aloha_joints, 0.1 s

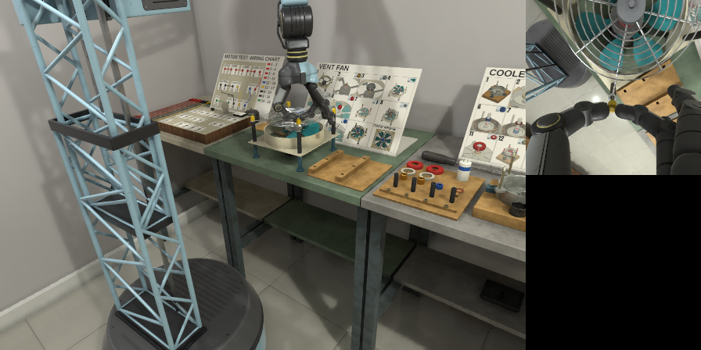R joints 14 69 -37 127 107 36 -97, 346 -339 974, -1 0 -100, 74 -67 -1, 7, tips 0 -18 158, 30 95 176, 0 12 160, -30 95 177. Torso joints 847. Camera -541 -923 1322, 68 58 -45, 61 -79 -8
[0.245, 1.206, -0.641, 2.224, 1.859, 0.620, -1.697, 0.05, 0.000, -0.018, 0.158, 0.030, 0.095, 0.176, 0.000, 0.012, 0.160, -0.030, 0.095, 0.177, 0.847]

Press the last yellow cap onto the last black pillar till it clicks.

[0.242, 1.207, -0.641, 2.225, 1.864, 0.618, -1.699, 0.00, 0.000, -0.013, 0.156, 0.030, 0.095, 0.176, 0.000, 0.005, 0.156, -0.030, 0.095, 0.177, 0.847]
